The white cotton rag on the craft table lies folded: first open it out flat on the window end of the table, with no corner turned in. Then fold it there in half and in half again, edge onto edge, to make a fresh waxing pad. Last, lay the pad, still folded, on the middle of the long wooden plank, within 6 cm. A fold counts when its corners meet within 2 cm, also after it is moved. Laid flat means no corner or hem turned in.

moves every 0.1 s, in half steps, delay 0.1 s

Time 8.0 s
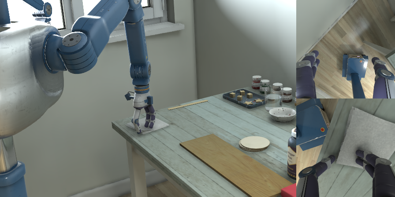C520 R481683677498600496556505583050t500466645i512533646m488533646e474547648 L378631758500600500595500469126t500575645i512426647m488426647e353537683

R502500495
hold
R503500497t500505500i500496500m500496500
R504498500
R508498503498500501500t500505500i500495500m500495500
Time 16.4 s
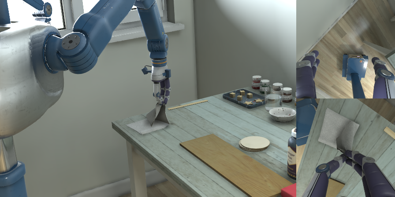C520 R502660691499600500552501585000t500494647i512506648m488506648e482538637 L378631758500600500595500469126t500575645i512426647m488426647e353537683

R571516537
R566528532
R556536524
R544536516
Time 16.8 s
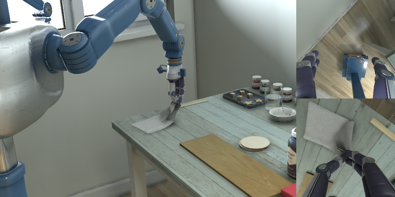C520 R515664699499600499552501585000t500494647i512506648m488506648e486550641 L378631758500600500595500469126t500575645i512426647m488426647e353537683

R531536511
R524534505
R520536502
R516542497499502498500
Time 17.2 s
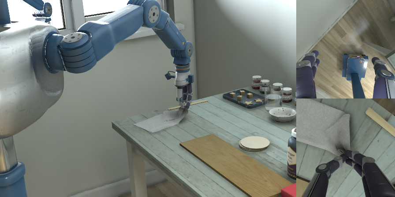C520 R523672704499600499552501585000t500494647i512506648m488506648e488563645 L378631758500600500595500469126t500575645i512426647m488426647e353537683

R509544492498502501500
R504536489
R500520489
hold
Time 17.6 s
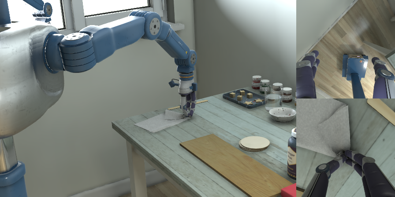C520 R527682705499600499553502585000t500494647i512506648m488506648e488574647 L378631758500600500595500469126t500575645i512426647m488426647e353537683

hold
hold
hold
hold
R492504482
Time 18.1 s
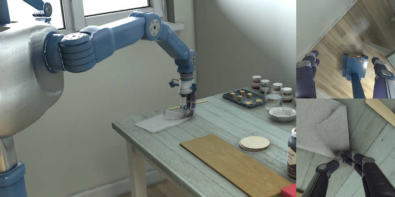C520 R527682705499600500553501585000t500494647i512506648m488506648e488575647 L378631758500600500595500469126t500575645i512426647m488426647e353537683

R492504482496500502500
hold
hold
hold
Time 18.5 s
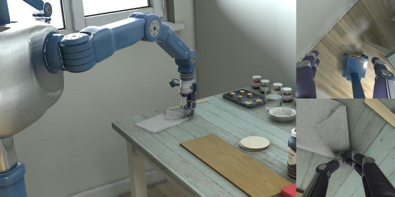C520 R527682706499600499553501585000t500494647i512506648m488506648e488576647 L378631758500600500595500469126t500575645i512426647m488426647e353537683

R489502479
R489498479t500508495i500495497m500495497
R491480480t500494497i500506498m500506498
R492462482498506501500t500485499i500514499m500513499
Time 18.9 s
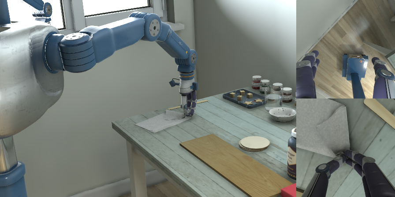C520 R527681706499600499553501585000t500494647i512506648m488507648e488576647 L378631758500600500595500469126t500575645i512426647m488426647e353537683

R487452484500528500500t500483500i500516500m500515500
R479454487498552501500t500488500i500511500
R468468492498564501500m500505500
R454484494498570501500t500499500i500501500
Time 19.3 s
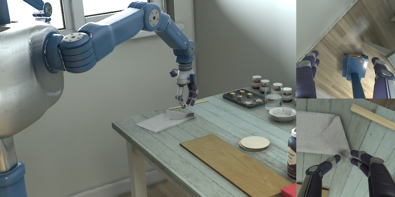C520 R526671707500600501572500569025t500478646i512521646m488521647e488567646 L378631758500600500595500469126t500575645i512426647m488426647e353537683

R448494496498572501500
R449494498500574500500
R450492500502574499500
R450492500501572502500
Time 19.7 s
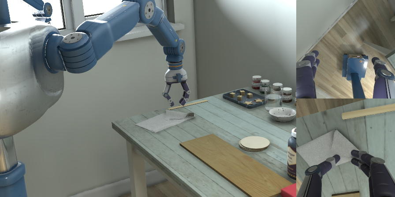C520 R516670707499600500596501529026t500478646i512521647m488521647e484560647 L378631758500600500595500469126t500575645i512426647m488426647e353537683

R451494502501572502500
R451494502501572502500
R451494502501574502500
R451494502501572502500
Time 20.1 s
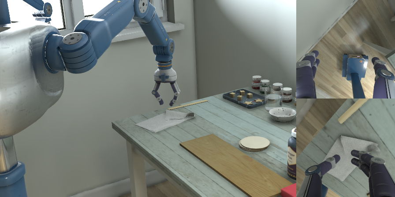C520 R504669709499600502595502470026t500478646i512521647m488521647e479555649 L378631758500600500595500469126t500575645i512426647m488426647e353537683

R451494504501572502500
R453494503499568503500
R459494500499560503500
R470494500501546502500
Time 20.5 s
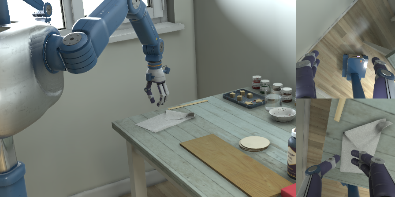C520 R495668710498600502572503431026t500478646i512521647m488521647e473552651 L378631758500600500595500469126t500575645i512426647m488426647e353537683

R481496497501526502500
R494498496
hold
hold
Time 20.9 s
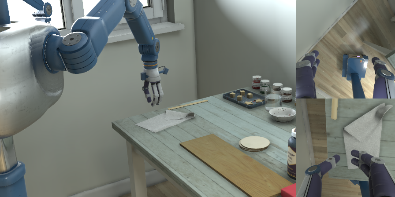C520 R491668711498600503556503417026t500478646i512521647m488521647e470550651 L378631758500600500595500469126t500575645i512426647m488426647e353537683

R501498493501476497500t500505500i500495500m500495500
R504498489501448497500
R505500487501426497500t500502500i500499500m500499500
R507502486501412497500t500506498i500496499m500496499
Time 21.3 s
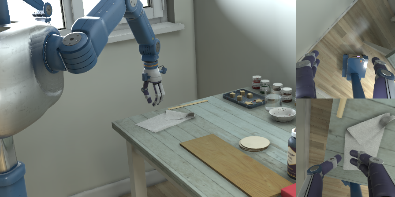C520 R491668710498600503575503434019t500482646i512517647m488518647e470550651 L378631758500600500595500469126t500575645i512426647m488426647e353537683

R507500486502406495500t500501500i500499500m500498500
R507500486502402495500
R507500486502402495500
R507500486500404496500
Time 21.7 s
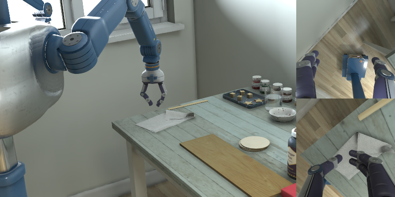C520 R493669708499600503600501498016t500483645i512516646m488516647e472550650 L378631758500600500595500469126t500575645i512426647m488426647e353537683

R507500486500402496500
R507500486500404496500
R507502486500402496500
R507502486500404496500
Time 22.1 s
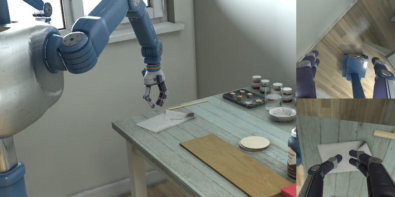C520 R494669706500600503576498565016t500483646i512516647m488516647e473549649 L378631758500600500595500469126t500575645i512426647m488426647e353537683

R507504486499404494500
R508504488499404494500
R506506489498402494500
R506506489498402494500
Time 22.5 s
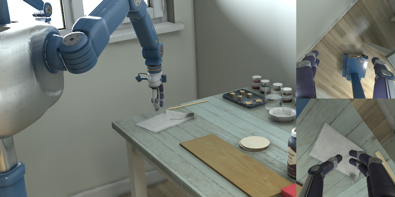C520 R496671704501600503514496599016t500483646i512516647m488516647e474549649 L378631758500600500595500469126t500575645i512426647m488426647e353537683

R504506489498404494500
R503508488498402494500
R503508488498402494500
R504508489498404494500
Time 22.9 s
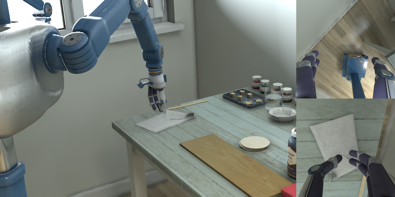C520 R497673703503600503444499583016t500483646i512516647m488516647e475550649 L378631758500600500595500469126t500575645i512426647m488426647e353537683

R503510492498404494500
R503510492496402495500
R503510492496404495500
R503508492496404495500
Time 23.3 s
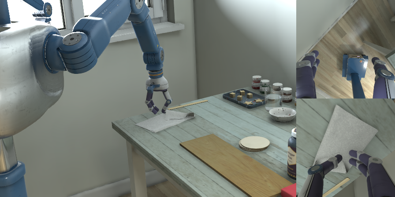C520 R498675702503600503403503525016t500483646i512516647m488516647e476552649 L378631758500600500595500469126t500575645i512426647m488426647e353537683

R503508492498404494500
R501510493498408494500
R502516490496422495500
R504522489496444495500
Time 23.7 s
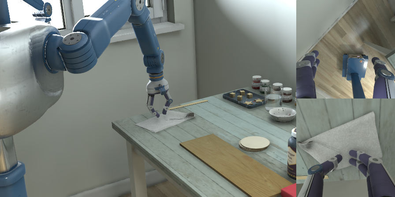C520 R498678702504600504406505465016t500483646i512516647m488516647e476553649 L378631758500600500595500469126t500575645i512426647m488426647e353537683

R504524489499470498500
R503522492
R502514495
hold
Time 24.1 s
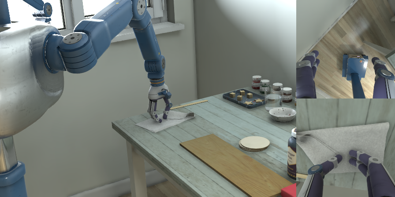C520 R499683701504600504419506441016t500483646i512516646m488516646e477557651 L378631758500600500595500469126t500575645i512426647m488426647e353537683

R498500494m500501500
hold
hold
R516500506498500501500t500487500i500513501m500514501
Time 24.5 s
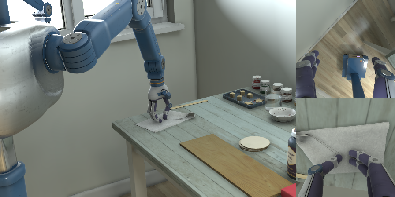C520 R499683701504600504419506441015t500483646i512516646m488515646e477558651 L378631758500600500595500469126t500575645i512426647m488426647e353537683

R531500515497500503500t500471499i500529500m500530500
R537500521497502503500t500456496i500544497m500545497
R539500520t500460498i500555492m500555492
R537500519t500469500i500557486m500557486
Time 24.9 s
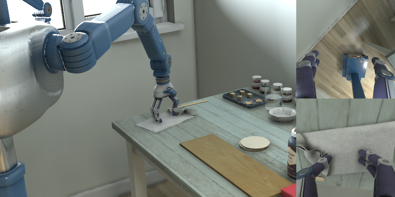C520 R504683704502600502419503441065t500457645i512539647m488540647e479562651 L378631758500600500595500469126t500575645i512426647m488426647e353537683

R531498517t500485502i500540488 L498498494
R518494507i500503502m500503502
R509494500t500497500i500484509m500484509
R512492503500500500500t500498499i500481510m500482510
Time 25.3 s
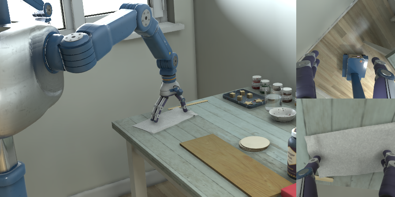C520 R510683709502600502419503442126t500428646i512588639m488588639e480568651 L378631758500600500595500469126t500575645i512426647m488426647e353537683

R523490507498500501500m500489505
R530494509496500502500
R531496506i500498501m500498501
R522474501499500503500m500499501
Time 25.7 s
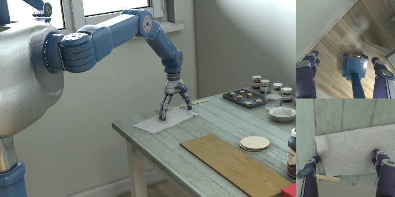C520 R516682713501600500419501441126t500426645i512574646m488574646e481573652 L378631758500600500595500469126t500575645i512426647m488426647e353537683

R509452492497500503500
R496448482493500505500
R488464472489502505500
R485488470491502504500
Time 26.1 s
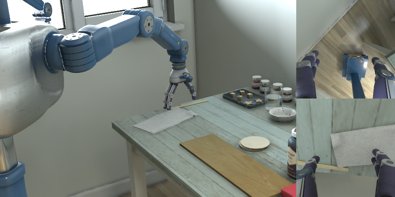C520 R521672716500600501419500441126t500426645i512573646m488573647e482573651 L378631758500600500595500469126t500575645i512426647m488426647e353537683

R483506466
hold
hold
hold
hold
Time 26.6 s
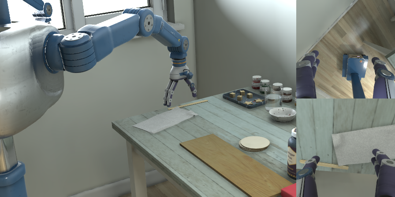C520 R521670716500600499419499442126t500426645i512573646m488573647e482572651 L378631758500600500595500469126t500575645i512426647m488426647e353537683

R482514469
R480514469
hold
hold
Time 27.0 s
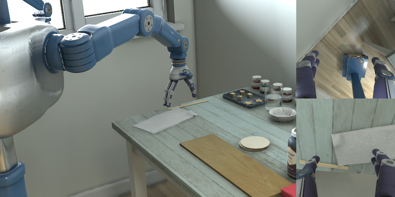C520 R520670716500600499419499442126t500426645i512573646m488573647e482572651 L378631758500600500595500469126t500575645i512426647m488426647e353537683

R484510468
hold
R482510469494512502500t500512500i500487500m500488500
R478510468494534502500t500513500
R474508470496558502500t500512500i500489500m500489500
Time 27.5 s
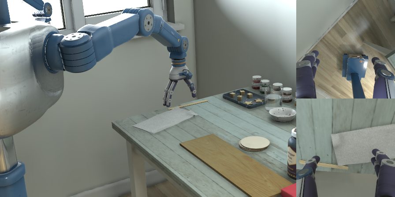C520 R520670716500600499417499444125t500428645i512570647m488570647e482572651 L378631758500600500595500469126t500575645i512426647m488426647e353537683

R473506473496578502500t500508500i500489500m500490500
R471504473496588502500t500506500i500488500m500489500
R472502475496592502500t500505500i500489500m500489500
R474502476496596502500t500505500i500489500m500489500
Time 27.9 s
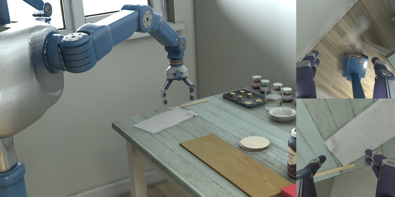C520 R517669716500600500400500494095t500442646i512554647m488555647e482568651 L378631758500600500595500469126t500575645i512426647m488426647e353537683

R476500480496596502500t500507500i500488500m500489500
R477498482498596501500t500508500i500488500m500489500
R477500482498596501500t500509500i500488500m500489500
R478500484498594501500t500509500i500495500m500489500
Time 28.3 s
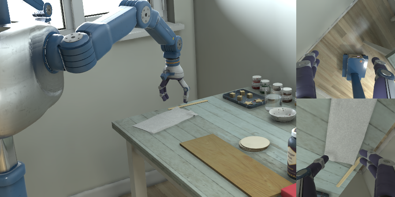C520 R514668715500600501420499561074t500450646i512540647m488542647e480564651 L378631758500600500595500469126t500575645i512426647m488426647e353537683

R478500485499594503500t500509500i500495500m500495500
R480500489499594503500t500509500i500496500m500496500
R480500489500594500500t500501500i500498500
R480500489500596500500t500504499i500495499m500494499
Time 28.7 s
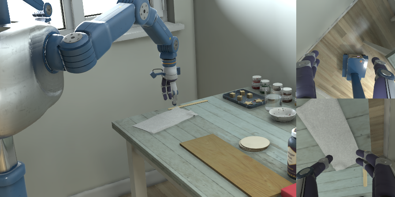C520 R510668714499600501478499597055t500461646i512533647m488533647e479561651 L378631758500600500595500469126t500575645i512426647m488426647e353537683

R483502490499594503500t500505500i500499500m500499500
R483504492499596503500t500505500
R483504492500594500500t500501500m500501500
R483504492500594500500t500503499i500497499m500497499
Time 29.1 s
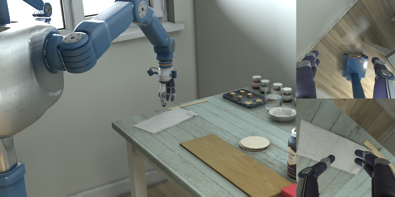C520 R506670714498600501547500588048t500465645i512531647m488530647e478560651 L378631758500600500595500469126t500575645i512426647m488426647e353537683

R483504490499594503500t500502500i500501500m500500499
R483506492499596503500i500501500m500501500
R485506491498596501500
R485508491498594501500
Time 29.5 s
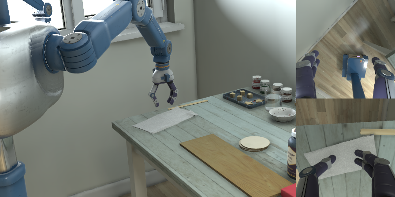C520 R502671713498600501593501537046t500468645i512530647m488530646e476559652 L378631758500600500595500469126t500575645i512426647m488426647e353537683

R483506492501596502500
R483506492501596502500
R484506494499594503500
R486506493499584503500
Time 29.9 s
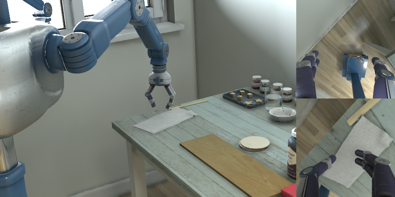C520 R499673713498600502595503468046t500468645i512531647m488531647e475558652 L378631758500600500595500469126t500575645i512426647m488426647e353537683

R488506492498570501500
R493502494498548501500
R496500495500522500500
hold
